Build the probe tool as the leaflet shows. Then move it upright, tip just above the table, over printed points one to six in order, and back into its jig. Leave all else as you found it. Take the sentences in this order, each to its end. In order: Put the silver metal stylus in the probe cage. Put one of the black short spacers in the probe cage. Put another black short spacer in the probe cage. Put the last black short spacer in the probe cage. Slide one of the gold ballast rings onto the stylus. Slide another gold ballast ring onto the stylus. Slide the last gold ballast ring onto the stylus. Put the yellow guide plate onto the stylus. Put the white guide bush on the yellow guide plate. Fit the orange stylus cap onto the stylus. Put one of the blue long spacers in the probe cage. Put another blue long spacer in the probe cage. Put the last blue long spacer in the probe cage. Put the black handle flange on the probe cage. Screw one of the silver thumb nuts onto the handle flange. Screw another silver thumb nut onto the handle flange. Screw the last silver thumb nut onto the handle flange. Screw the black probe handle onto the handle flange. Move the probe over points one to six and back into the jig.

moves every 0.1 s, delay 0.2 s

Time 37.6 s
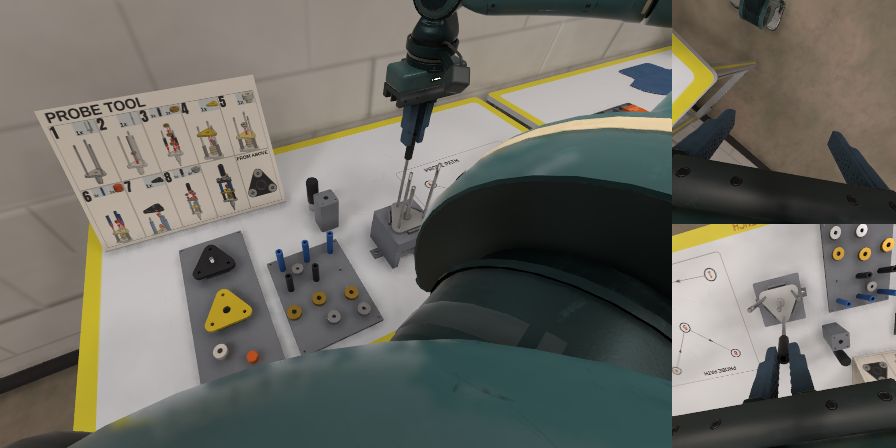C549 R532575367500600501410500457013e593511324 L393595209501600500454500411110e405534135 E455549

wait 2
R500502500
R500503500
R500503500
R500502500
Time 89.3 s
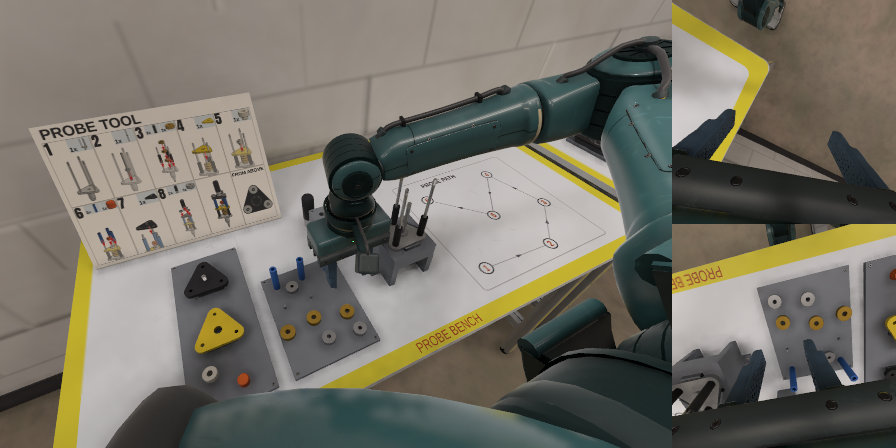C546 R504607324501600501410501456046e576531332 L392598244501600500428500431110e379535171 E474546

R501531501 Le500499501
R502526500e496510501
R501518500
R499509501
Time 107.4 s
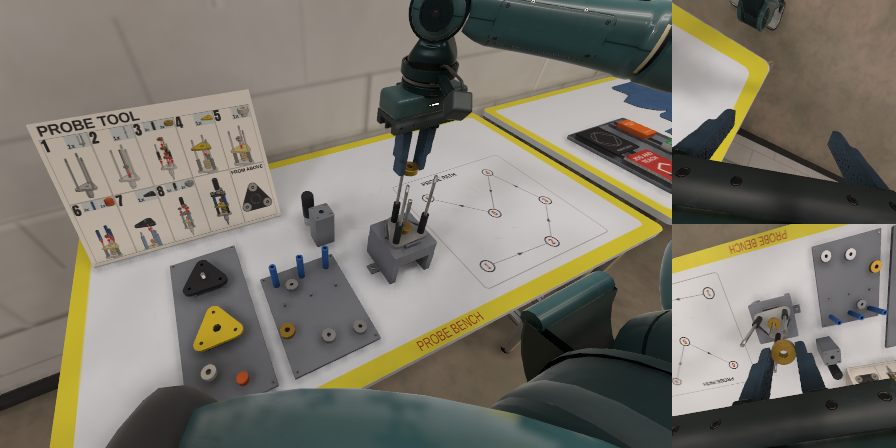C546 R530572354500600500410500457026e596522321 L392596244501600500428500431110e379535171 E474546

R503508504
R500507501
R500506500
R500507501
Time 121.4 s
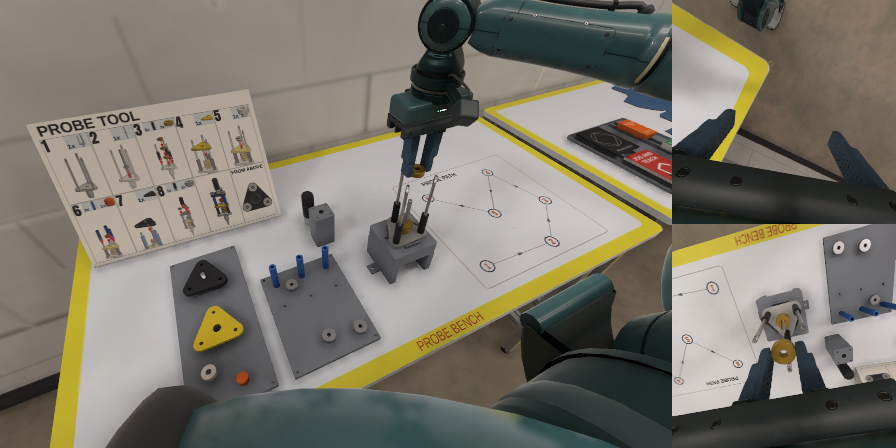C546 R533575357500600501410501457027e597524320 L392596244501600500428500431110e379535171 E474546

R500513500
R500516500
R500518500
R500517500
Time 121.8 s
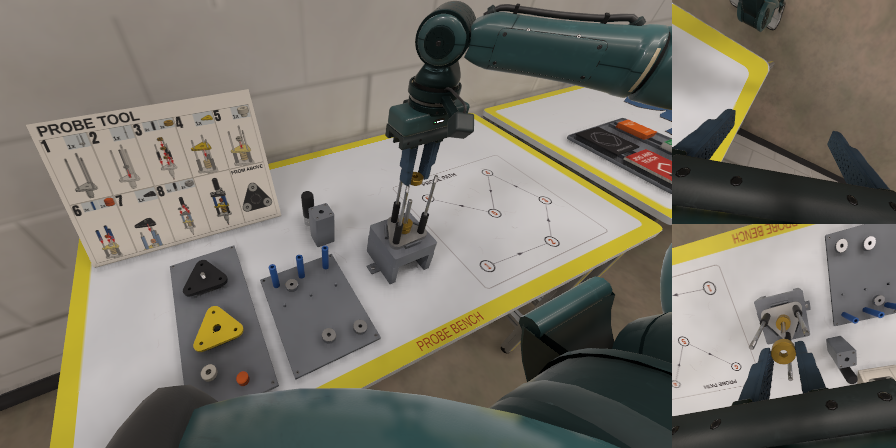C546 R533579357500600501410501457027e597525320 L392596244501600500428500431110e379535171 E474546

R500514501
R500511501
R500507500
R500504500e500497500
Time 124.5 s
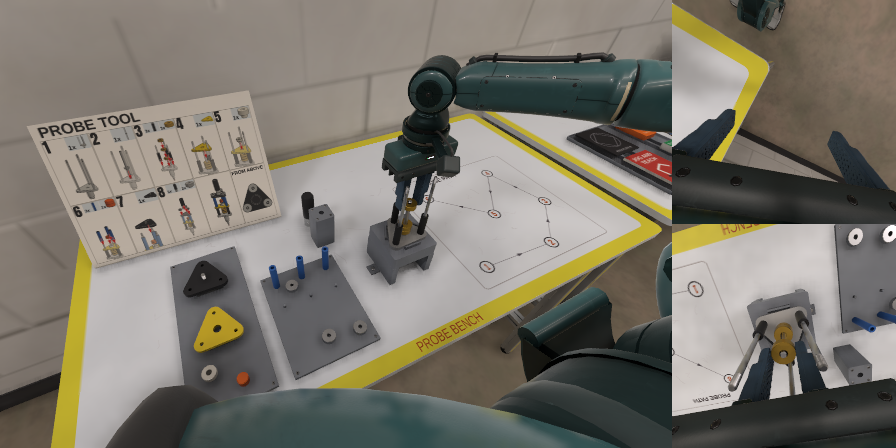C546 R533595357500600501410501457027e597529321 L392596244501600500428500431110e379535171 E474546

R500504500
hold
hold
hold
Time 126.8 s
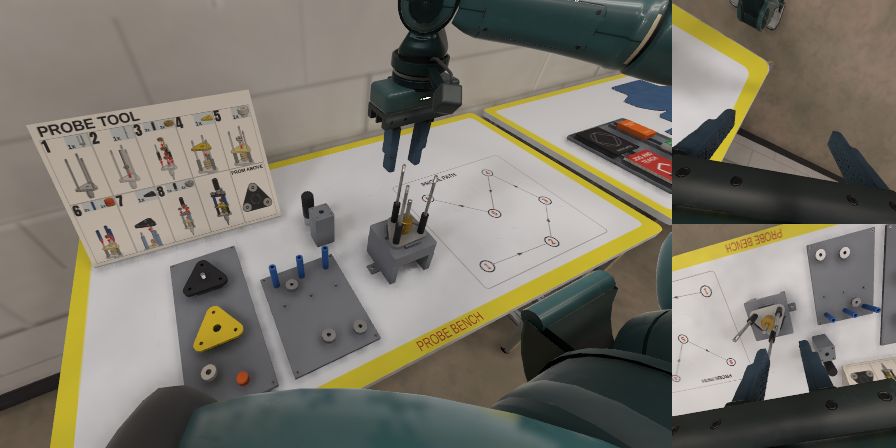C546 R523569352500600501410501457036e593521322 L392596244501600500428500431110e379535171 E474546

R459500479500497500500
R459501479500495501500
R459501479500494501540e467492510
R460501479500493500540
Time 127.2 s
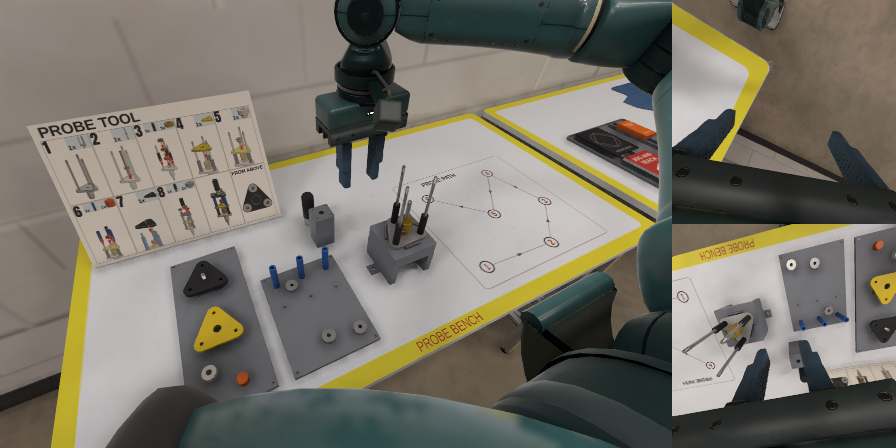C546 R508570344501600501411501455036e581517328 L392596244501600500428500431110e379535171 E474546

R460499479500493500540
R460500479499493501540
R459501479499493501540
R459501479500494500534e459493503
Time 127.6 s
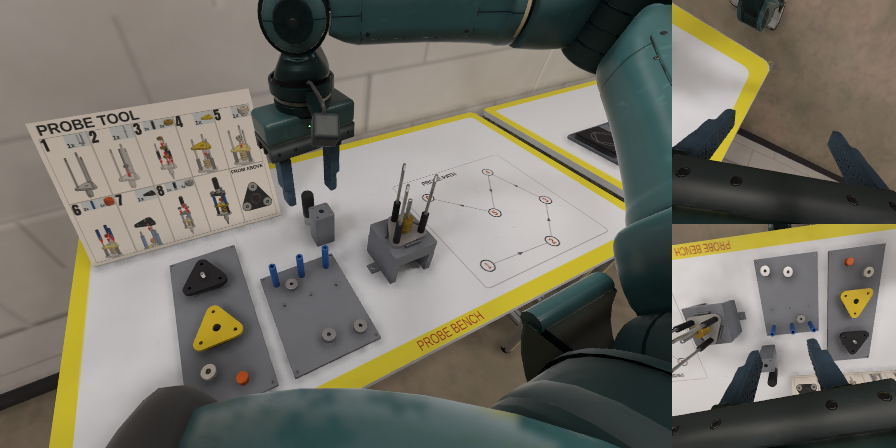C546 R491569334501600501416501447053e565513333 L392595244501600500428500431110e379535171 E474546

R459501479500494500500
R461500480500493501500
R462501480500493501500
R461501480500493501500
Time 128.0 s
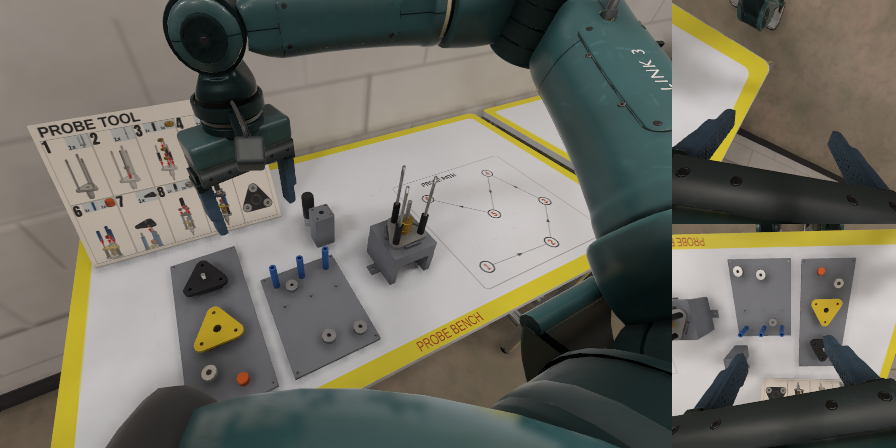C546 R471570324501600500422501438094e547512334 L392596244501600500428500431110e379535171 E474546

R461505480500493500500e459500491
R464513481500493500500
R470522483500493501500
R479533488500493501500
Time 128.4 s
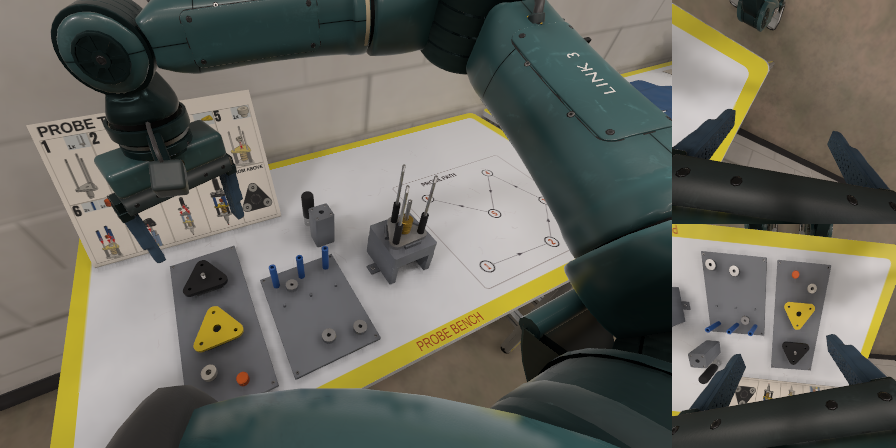C546 R455571315501600500429501430096e530512331 L392596244501600500428500431110e379535171 E474546

R487541493500494500500
R494544497500494500500e489520500
R498545499500493501500
R499545500501493501500
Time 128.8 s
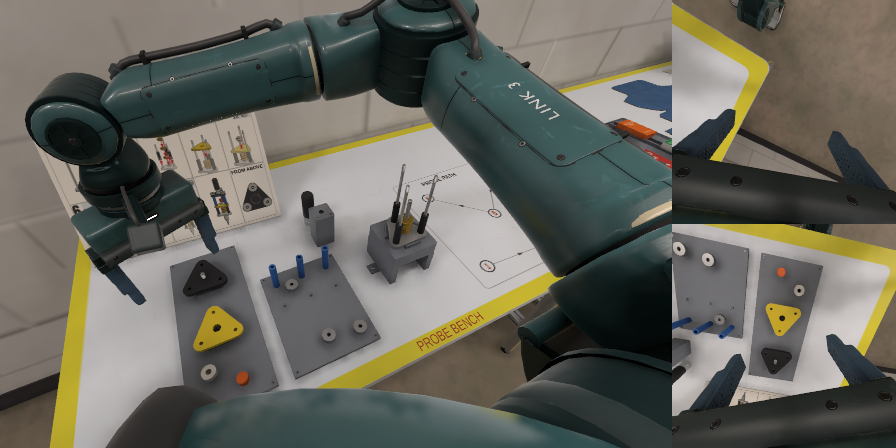C546 R446586310501600500436501423096e518519329 L392596244501600500428500431110e379535171 E474546

R499545500500494500500
R499542501500497500500
R500539502e496519499
R500532501
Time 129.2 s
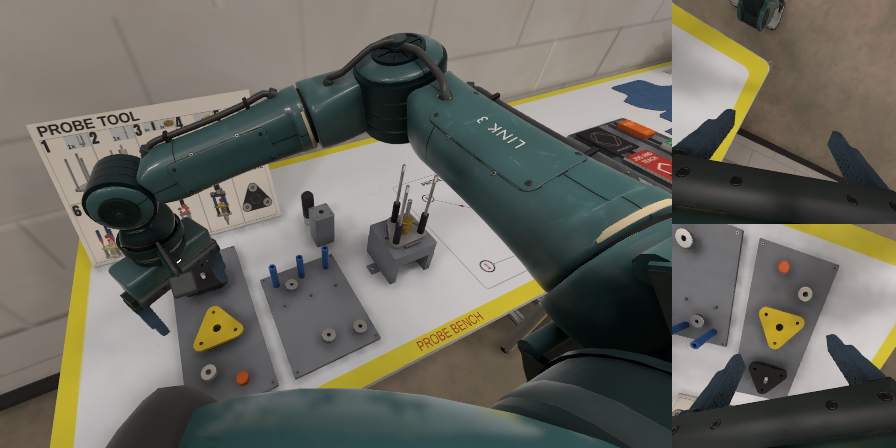C546 R446606310500600500444500417096e516529329 L392596244501600500428500431110e379535171 E474546

R500525500
R500518500
R500511500
R500505500
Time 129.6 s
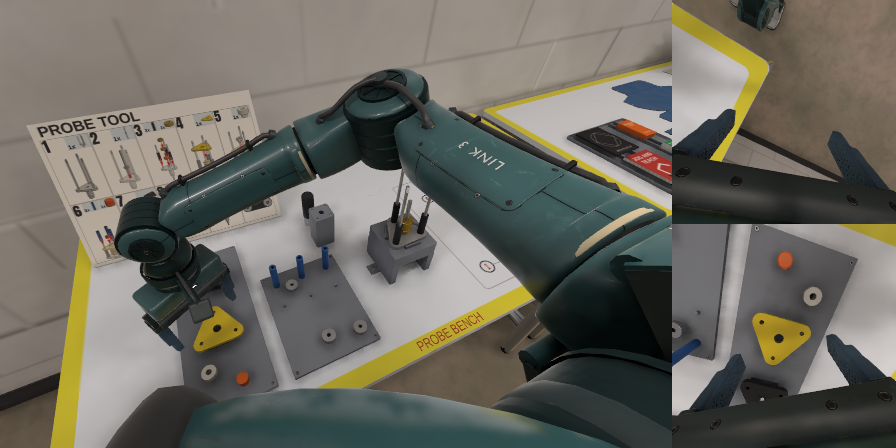C546 R446619311500600501444501417096e514537329 L392596244501600500428500431110e379535171 E474546

hold
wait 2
R499501500
R499502500
R500505499
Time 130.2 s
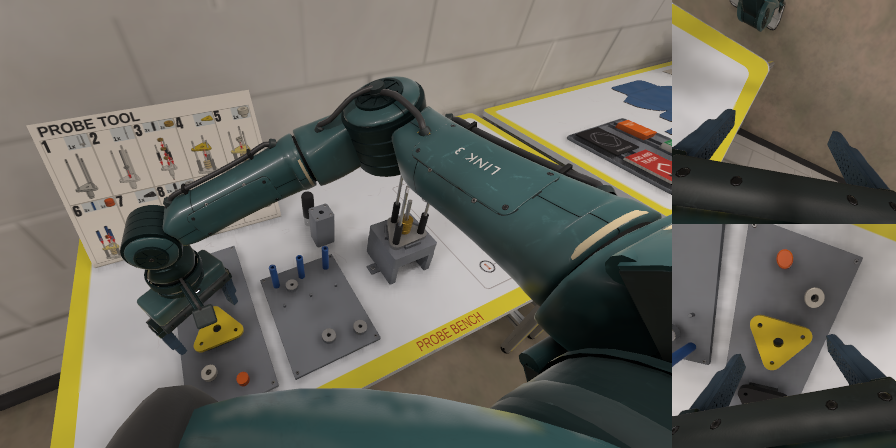C546 R446621311500600501443501418096e513539328 L392596244501600500428500431110e379535171 E474546

R500507499
R500509500
R500510500500499500500
R500512500
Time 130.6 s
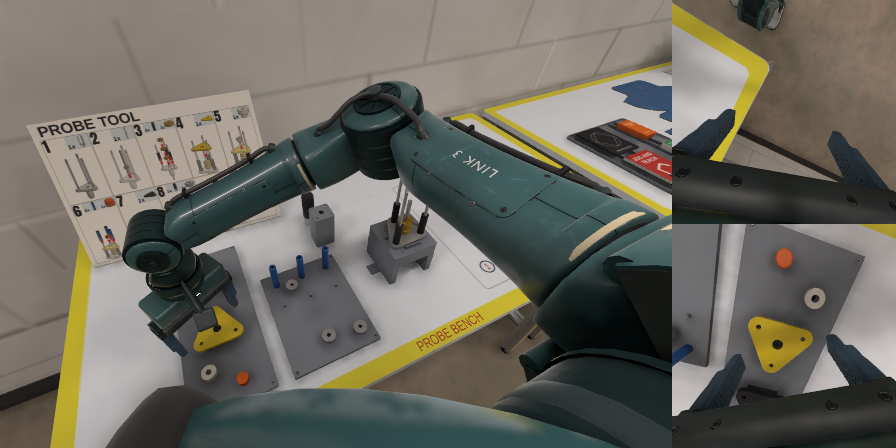C546 R446623310500600501443501418096e513540328 L392596244501600500428500431110e379535171 E474546

R500512500
R500510500
R500508500
R500506500
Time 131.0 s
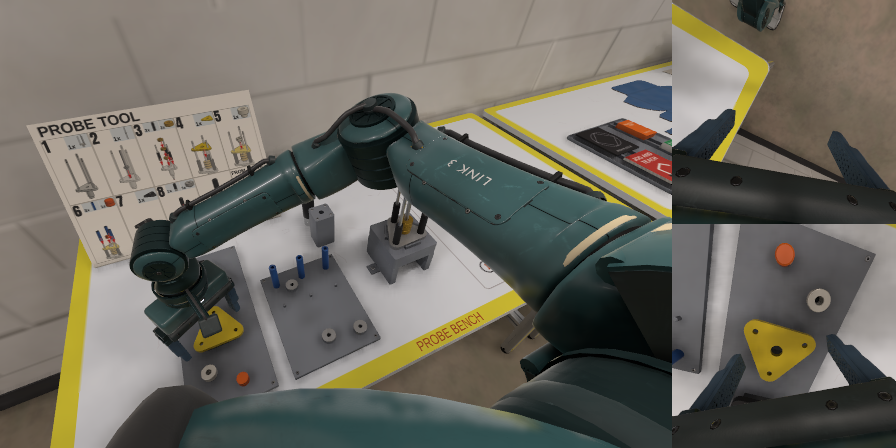C546 R446628311500600501444501417096e512543327 L392596244501600500428500431110e379535171 E474546

R500504500
hold
hold
R500500500500500500460
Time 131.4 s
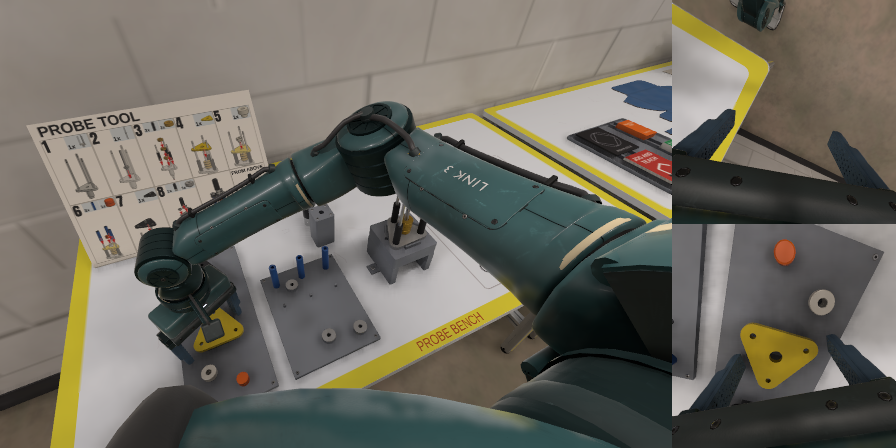C546 R446630310500600501444501417096e512545327 L392596244501600500428500431110e379535171 E474546

R500500500500500500460
R500500500500500500460
R500500500500500500460
R499499499500500501460
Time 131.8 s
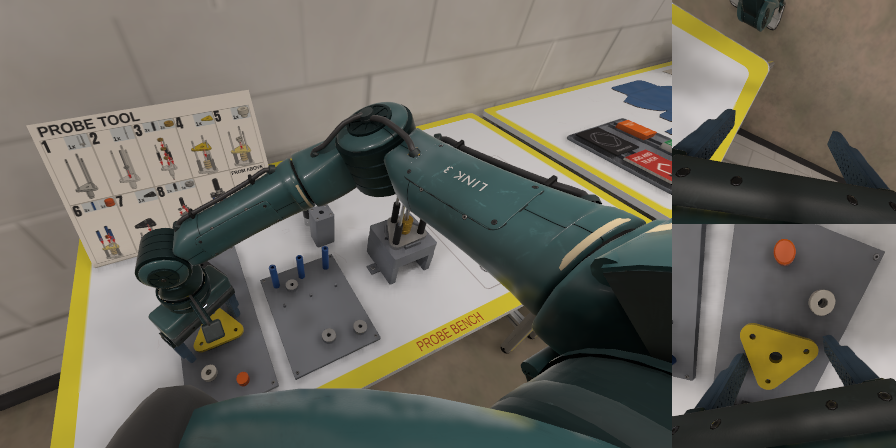C546 R446631310500600501444501417084e512545327 L392596244501600500428500431110e379535171 E474546

R499499499500500501490
R499499499500500500490
R499500499500500500490
hold
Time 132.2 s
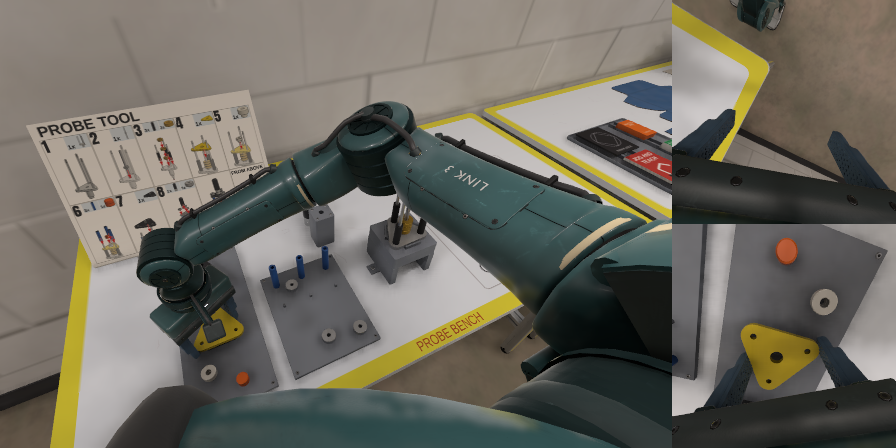C546 R446631311500600501444501417076e512545327 L392596244501600500428500431110e379535171 E474546

hold
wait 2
R499496499
R499491499e500492501
R499483499
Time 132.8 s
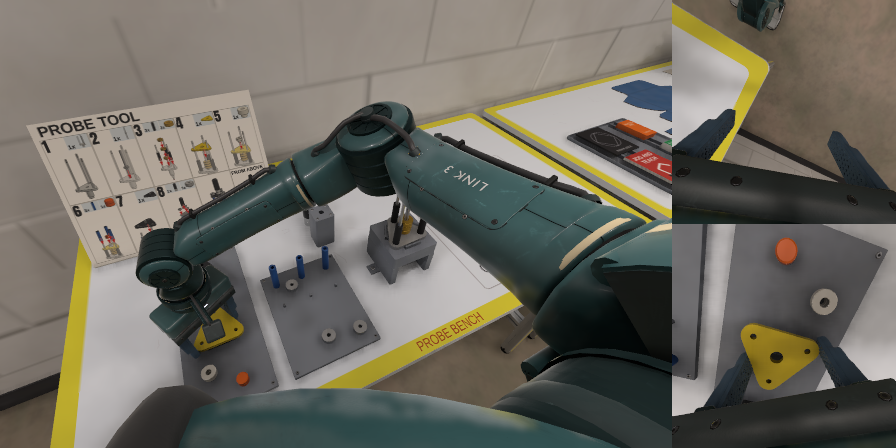C546 R446631311500600501444501417076e512545327 L392596244501600500428500431110e379535171 E474546

R500477499
R501470499
R501463499
R500458499e505474503
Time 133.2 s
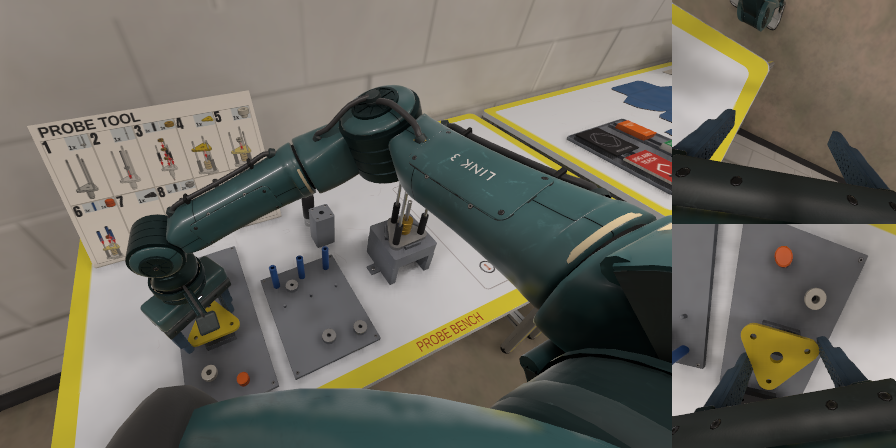C546 R446623310500600501444501417076e513541328 L392596244501600500428500431110e379535171 E474546

R500455499 Le500503500
R500455499e505474501
R501455500 Le500505500
R500454501
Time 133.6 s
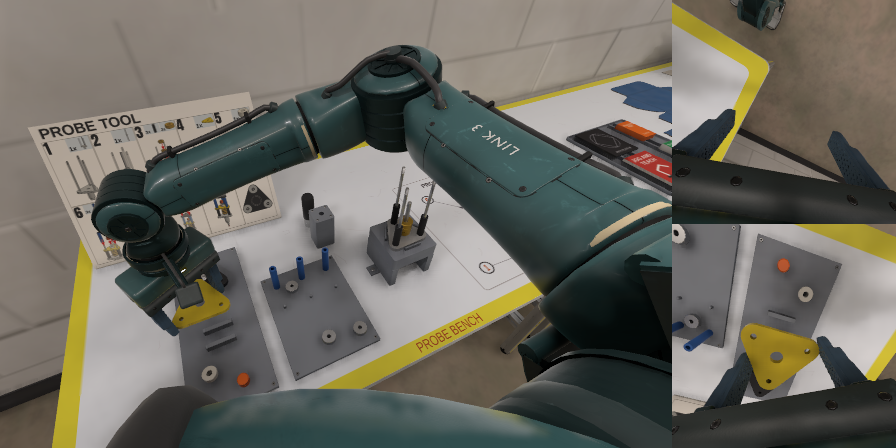C546 R446604310499600501444501417076e515531329 L392597244501600500428500431110e379534171 E474546

R501457501e505478498
R502456503
R506458504
R517464508499499500500
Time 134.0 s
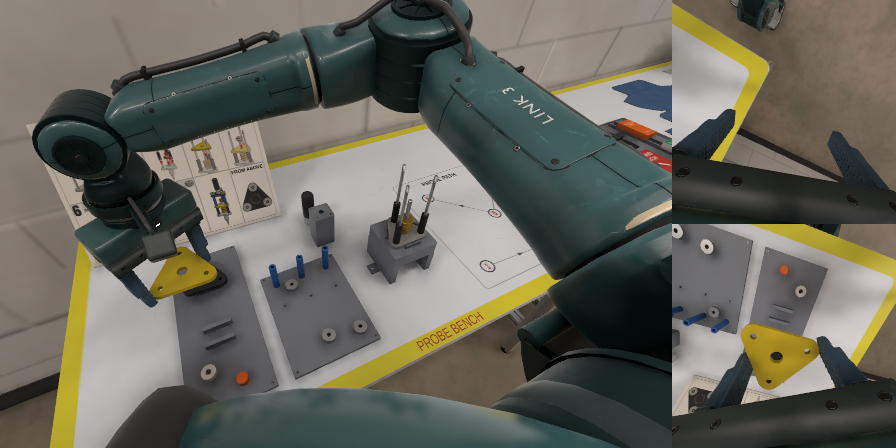C546 R446584310500600501444501417076e518520329 L392596244501600500428500431110e379535171 E474546

R528472514e530485506
R535483518
R539492519500500499500
R540497520500499499500
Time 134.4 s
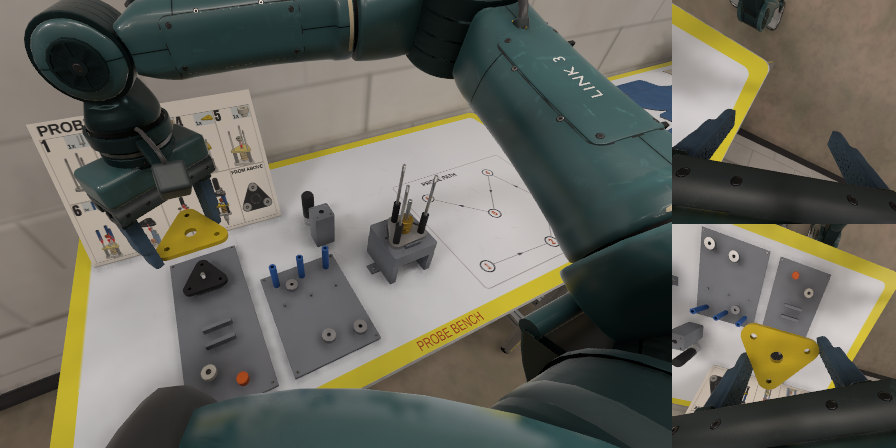C546 R455570315499600501445500417076e526512330 L392596244501600500428500431110e379535171 E474546

R540499520
R539501520e540501503
R539502519
R539501520
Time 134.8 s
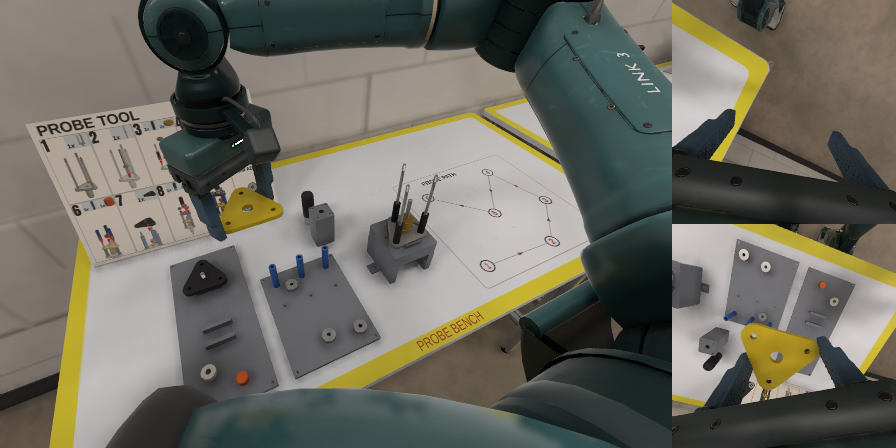C546 R470569323500600501446500416076e544513334 L392596244501600500428500431110e379535171 E474546

R540500521500499500500
R541499521
R541499520e539504492
R541500519
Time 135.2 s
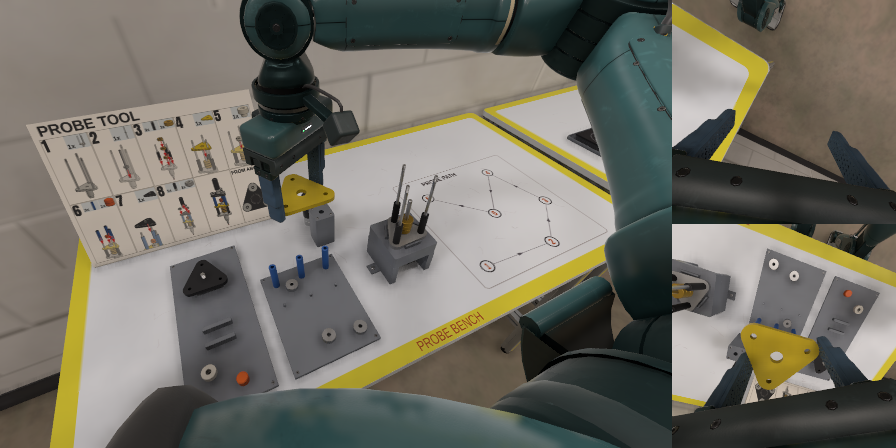C546 R487569331499600500446500416076e561515334 L392596244501600500428500431110e379535171 E474546

R541501520
R540501520500499499500
R539500521
R540499521
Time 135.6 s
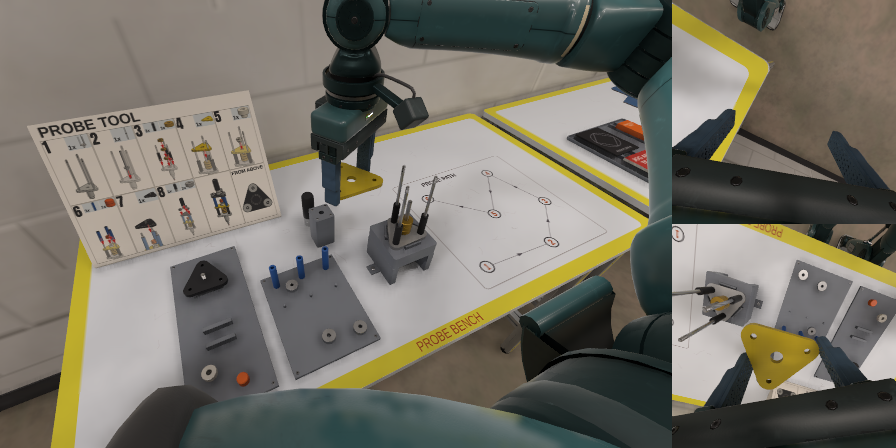C546 R504570340499600500446500416076e578518330 L392596244501600500428500431110e379535171 E474546

R541499520
R539500519e524505484
R534502517
R523507512
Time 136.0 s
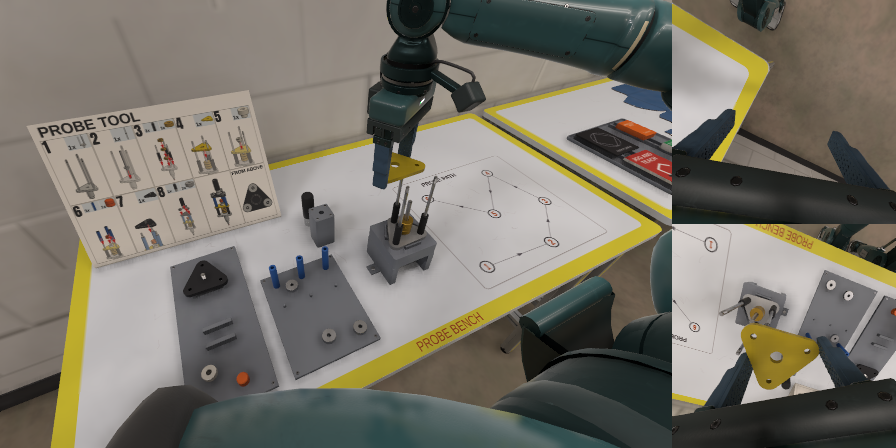C546 R524569350500600500447500415076e591522324 L392596244501600500428500431110e379535171 E474546

R513514508
R505515503
R501511501
hold
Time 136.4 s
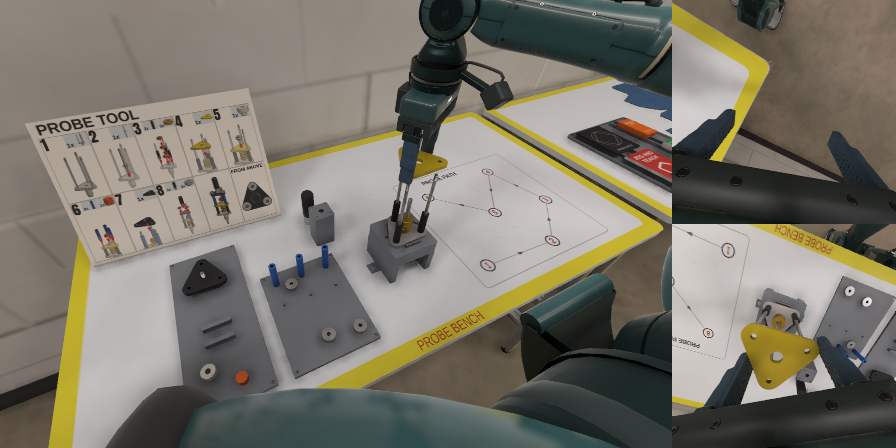C546 R532573355500600500447500415076e597524320 L392595244501600500428500431110e379535171 E474546

hold
R500500500
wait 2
R500501500
R500503500
R500505500
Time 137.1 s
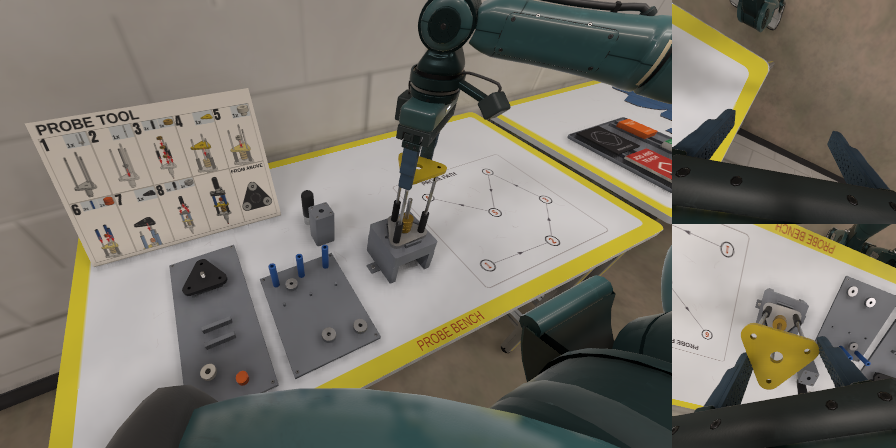C546 R533575355500600501447500415076e598525320 L392595244501600500428500431110e379535171 E474546

R500505501
R500503501
R500502500
R500502500
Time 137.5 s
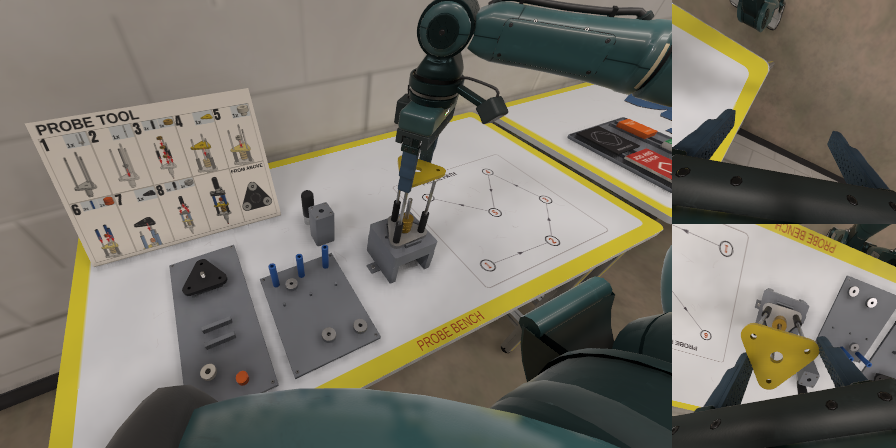C546 R533576355500600501447500415076e598525320 L392595244501600500428500431110e379535171 E474546

R500502500
R500502500
R500502500
R499502500
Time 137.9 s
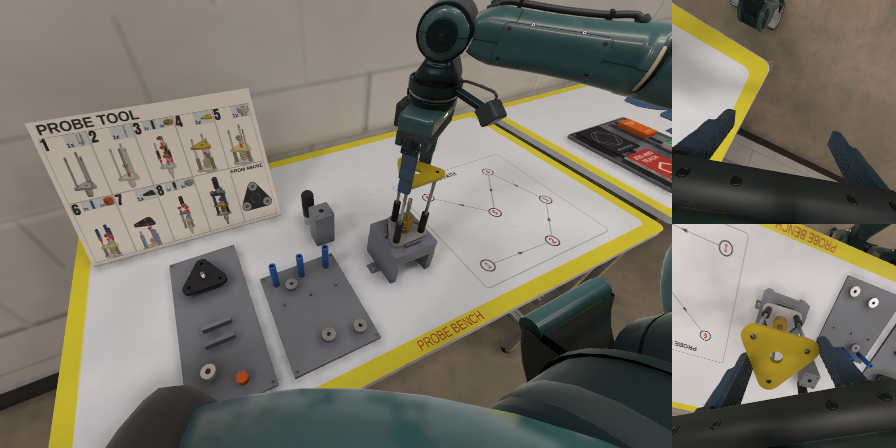C546 R533577355500600500447500415076e598525320 L392595244501600500428500431110e379535171 E474546

R499502500
R499503500
hold
R500502501
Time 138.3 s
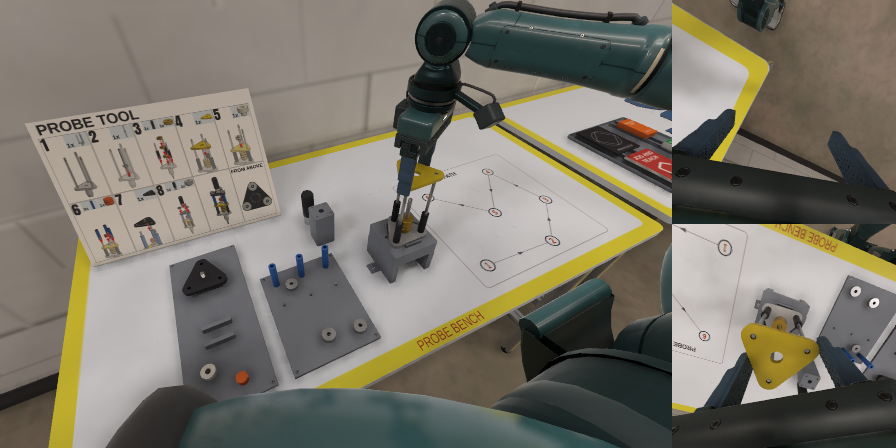C546 R532578355500600500447500415076e598526320 L392595244501600500428500431110e379535171 E474546

hold
hold
R499501500
hold
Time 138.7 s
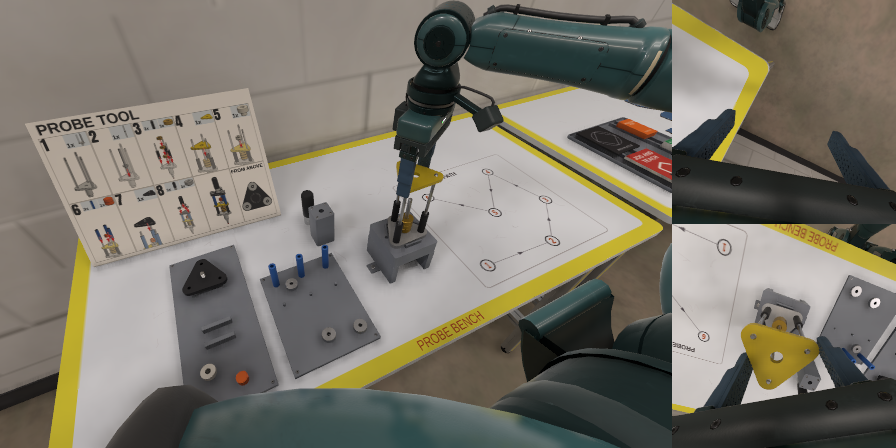C546 R532579356500600500447500415076e598526320 L392595244501600500428500431110e379535171 E474546

hold
hold
R501500500
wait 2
R500501500
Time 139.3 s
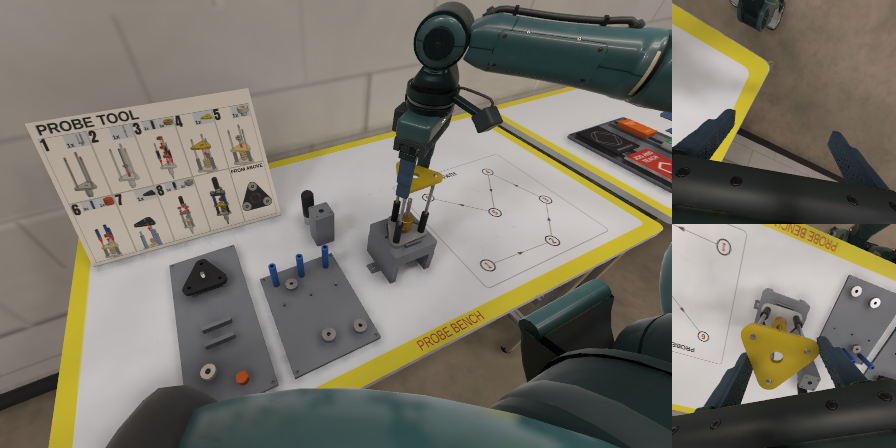C546 R532579355500600500447500415076e598526320 L392595244501600500428500431110e379535171 E474546

R500502500
R501502500
R500502500
R500502500
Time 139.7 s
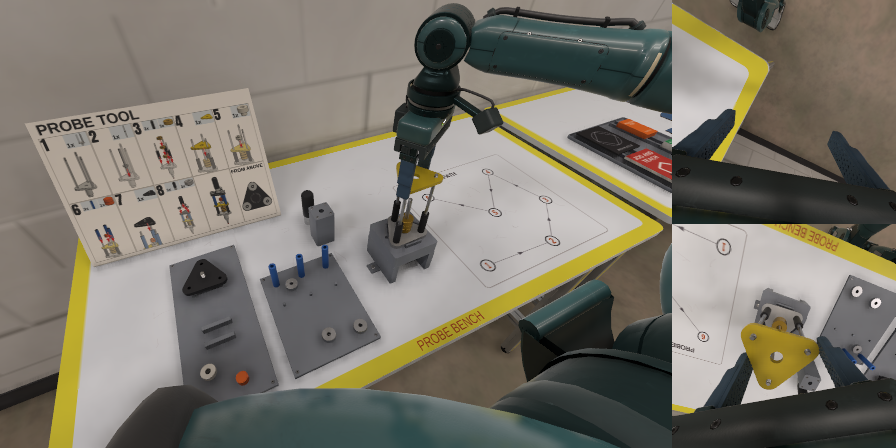C546 R532580355500600501447500415076e598526320 L392595244501600500428500431110e379535171 E474546

R500502500
R500503500
R500504500
R500500500
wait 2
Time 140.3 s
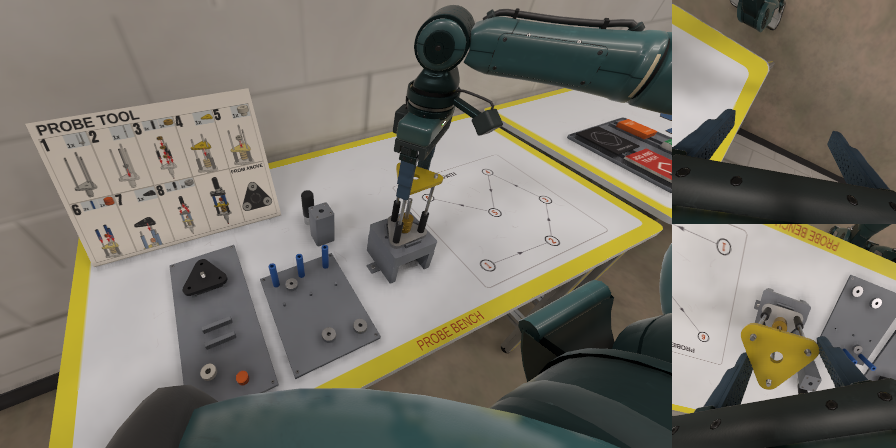C546 R533580356500600501447501415076e598526320 L392595244501600500428500431110e379535171 E474546

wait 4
R500500499
hold
hold
hold
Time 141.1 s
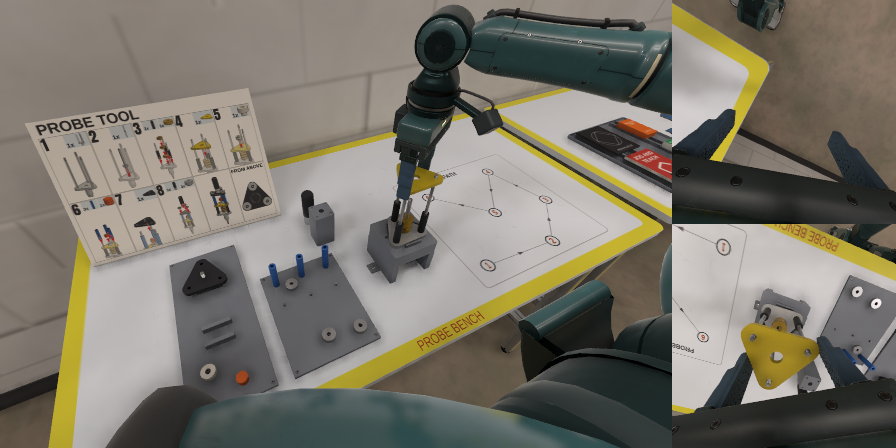C546 R533580355500600501447500415076e598526320 L392595244501600500428500431110e379535171 E474546

hold
R500501500
hold
R500501500
R500501500
R500501500
R500501500
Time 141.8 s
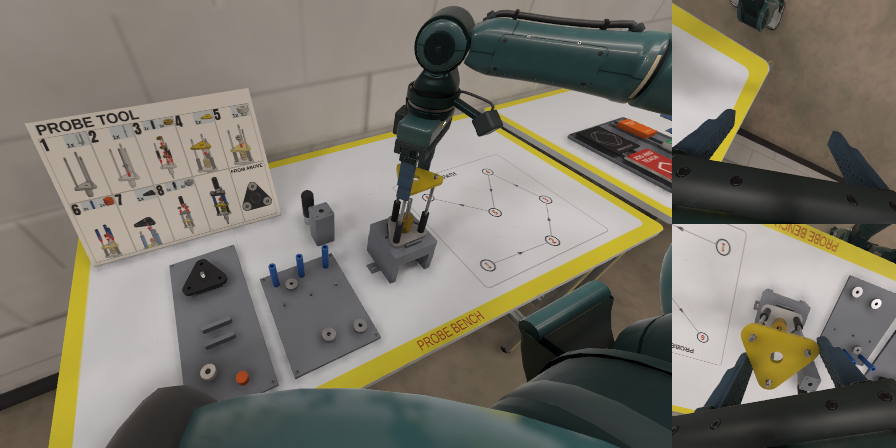C546 R533580355500600501447500415076e598526320 L392595244501600500428500431110e379535171 E474546

R500502500
R500503500
R500503500
R500504500
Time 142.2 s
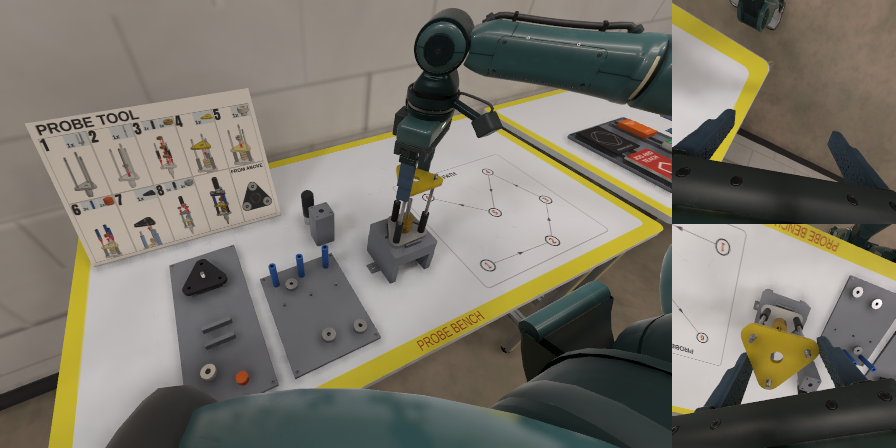C546 R533581355500600501447500415076e598527320 L392595244501600500428500431110e379535171 E474546

R500506500
R500506500
R500506500
R500506500
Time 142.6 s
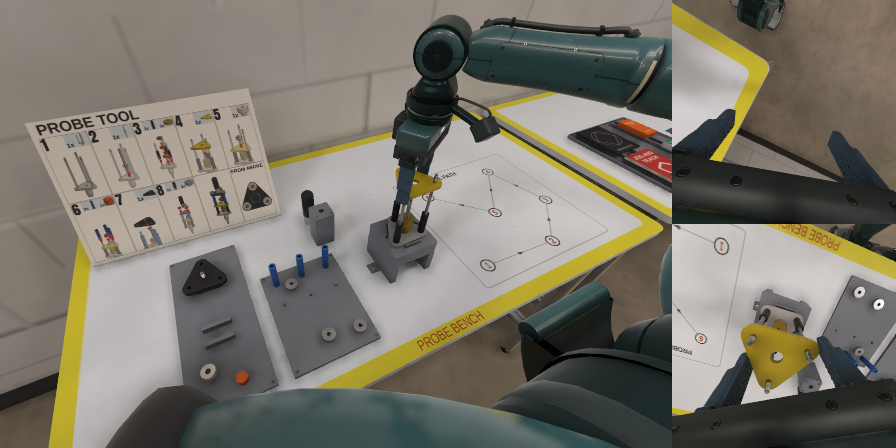C546 R533583355500600501447500415076e598527320 L392595244501600500428500431110e379535171 E474546

R500506500
R500506501
R500506501
R500506500
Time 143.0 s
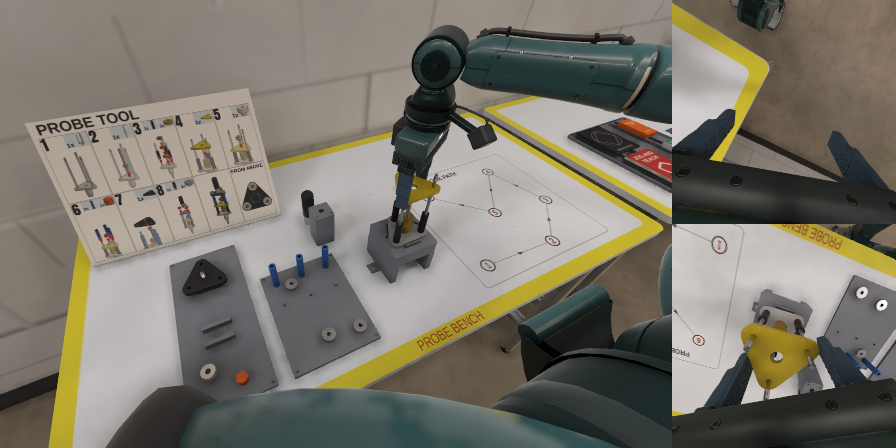C546 R533585355500600500447500415076e598528320 L392595244501600500428500431110e379535171 E474546

R499506500
R500506500
R500505500
R500505500
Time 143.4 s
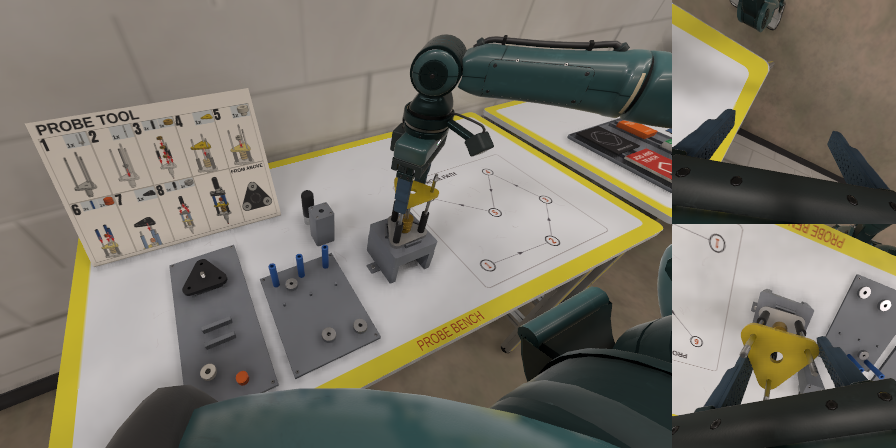C546 R532588355500600501447500415076e598529320 L392595244501600500428500431110e379535171 E474546

R500506500
R500506500
R500506500
R500505500
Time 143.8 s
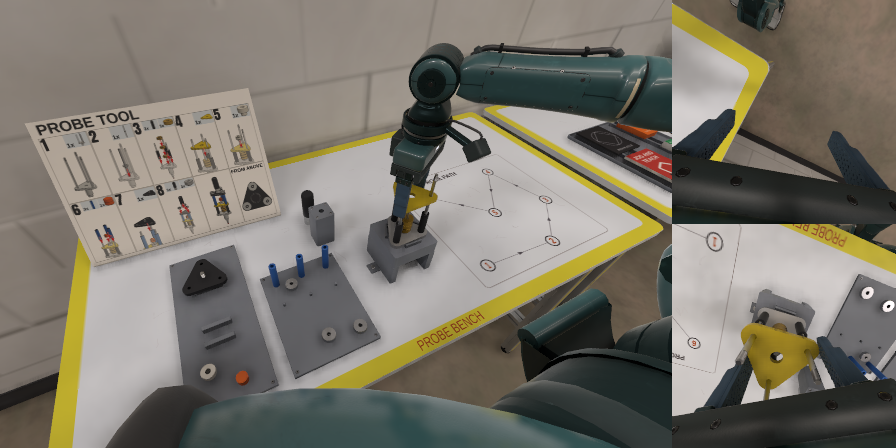C546 R532591355500600501447500415076e598529320 L392595244501600500428500431110e379535171 E474546

R500505500
R500506500
R500506499
R500505499
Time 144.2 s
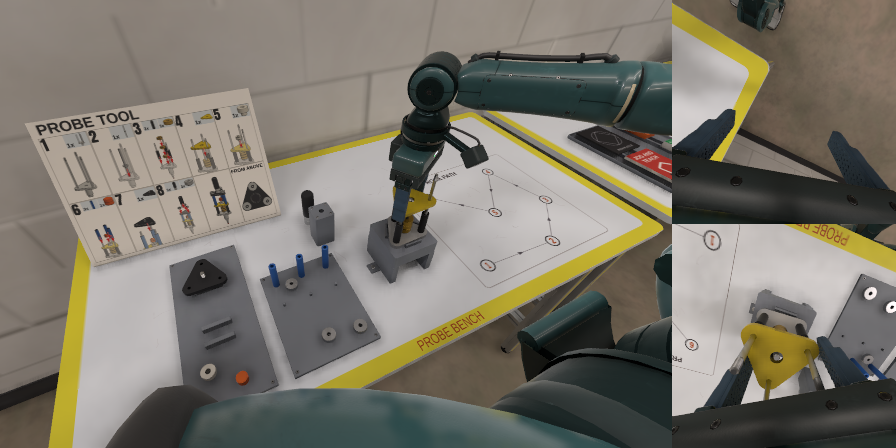C546 R533593355500600501447500415076e598530320 L392595244501600500428500431110e379535171 E474546

R500505500
hold
R500501500
hold
